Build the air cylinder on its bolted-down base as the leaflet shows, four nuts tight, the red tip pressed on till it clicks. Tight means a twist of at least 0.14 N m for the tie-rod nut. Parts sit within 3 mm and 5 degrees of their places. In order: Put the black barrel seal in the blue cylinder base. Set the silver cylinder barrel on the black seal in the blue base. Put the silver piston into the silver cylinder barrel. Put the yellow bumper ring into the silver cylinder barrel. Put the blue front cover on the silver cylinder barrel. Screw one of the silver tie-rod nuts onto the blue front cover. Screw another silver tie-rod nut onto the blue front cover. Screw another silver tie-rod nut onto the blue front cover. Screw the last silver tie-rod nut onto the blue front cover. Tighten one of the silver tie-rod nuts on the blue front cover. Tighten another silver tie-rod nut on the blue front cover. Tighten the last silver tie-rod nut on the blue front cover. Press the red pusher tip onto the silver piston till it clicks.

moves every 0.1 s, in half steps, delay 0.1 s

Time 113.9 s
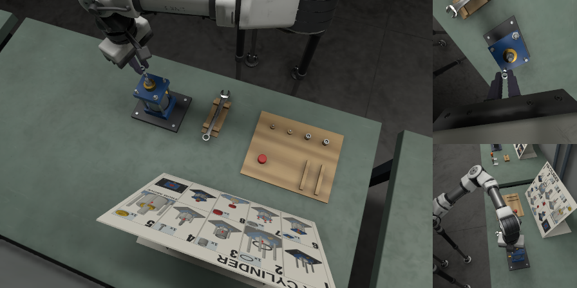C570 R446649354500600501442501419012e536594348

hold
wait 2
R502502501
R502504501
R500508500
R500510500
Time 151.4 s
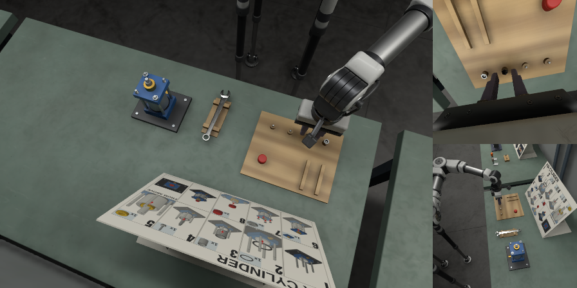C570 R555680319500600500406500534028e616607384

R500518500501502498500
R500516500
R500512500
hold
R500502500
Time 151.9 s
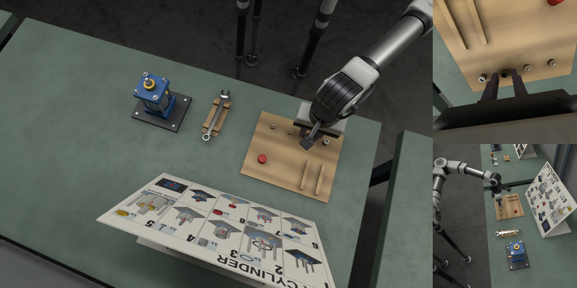C570 R555683319501600500406501535028e616608384

R500500500500500500472
hold
hold
hold
hold
hold
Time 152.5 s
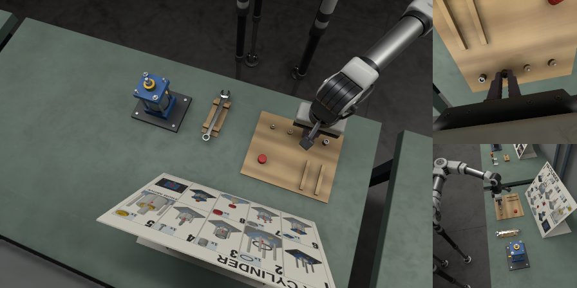C570 R555683319501600500406501535012e616608384

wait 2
R498496499
R496490501500498500500
R480482505500494500500
R462476509500488500500
R437472512500480500500
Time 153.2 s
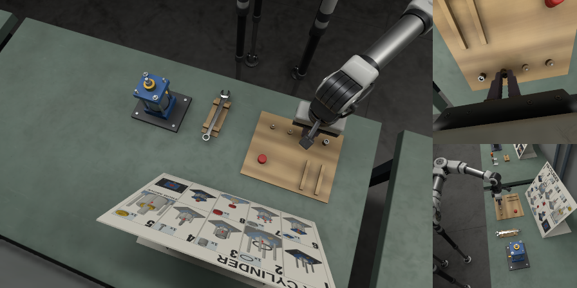C570 R553681320501600500405500532012e615606382

R415470516500472500500e467482462
R398470516500468500500
R393472513500466500500
R391472504500464500500
R392472494499464502500
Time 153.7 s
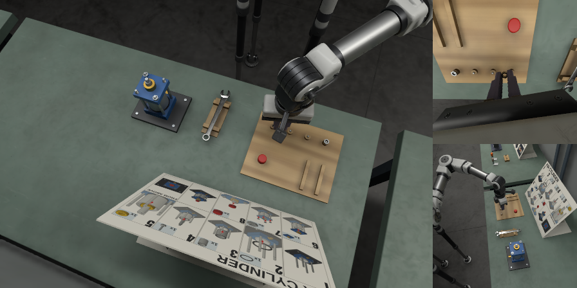C570 R532674323501600500400501510012e606601373

R391472481499464502500e427512433
R391474473499464502500e421520433
R392476469500464500500e411508439
R392474469500464500500e402490449
R392474471500464500500
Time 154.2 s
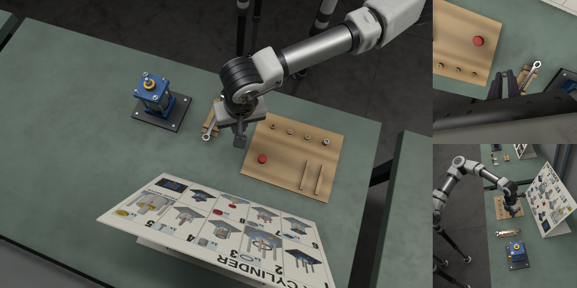C570 R501666317501600501403501474012e580601354

R391474473498464501500
R396474485498464501500
R402472503498464501500
R408470527500466500500e428506483
R412470549500466500500e437506487
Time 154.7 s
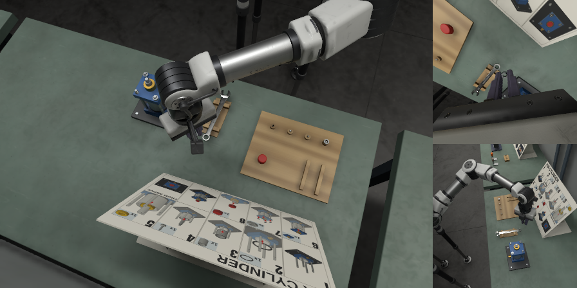C570 R474659314500600500417500444012e557598347

R418472565500464500500e441496495
R420470574500464500500e443500495
R422470576499464502500e441500497
R422476574500464500500e437490504
R431484564500468500500e438484508
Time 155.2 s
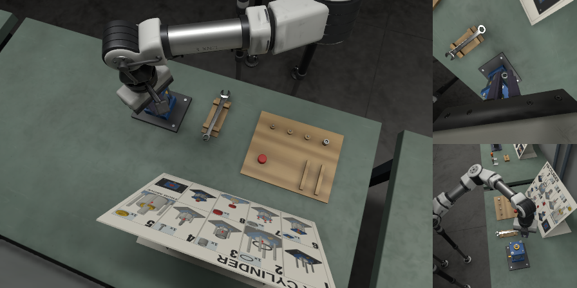C570 R453652331500600500438500421012e541597346

R440492552500472500500
R456500534500480500500
R472506519500488500500
R486506507
R496502501499498502500
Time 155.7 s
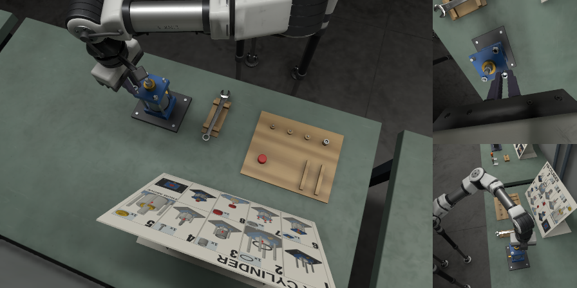C570 R441651341500600500454500411012e531595348

hold
hold
hold
R502504501
R502508501
R502510501
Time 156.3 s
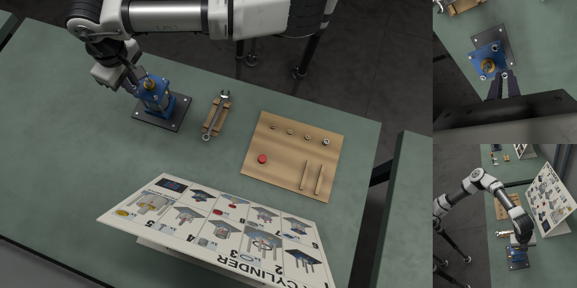C570 R441652342499600500455500411012e532596347

R500510500
R500512500
R500510500
R500508500
R500506500
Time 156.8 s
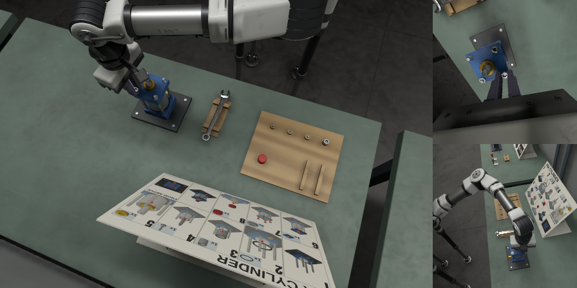C570 R441654342500600500455500411012e532597347

hold
R500502500
hold
hold
R500502500500544500500
R500502500500588500500
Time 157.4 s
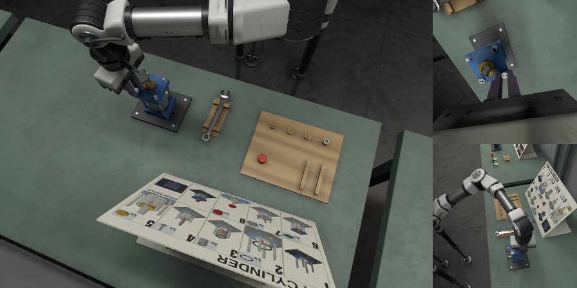C570 R441655342499600500453500412012e532597347

R501502498500610500500
R501502498500612500500
R501502498500612500500
R499502498500612500500
R499502498500612500500
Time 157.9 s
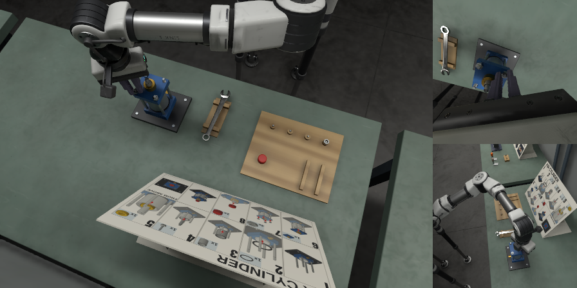C570 R441655342500600501401500489012e531602345

R499502498499612502500
R499502498499612502500
R499500498499612502500
R497500497499612502500
R496500499498612501500
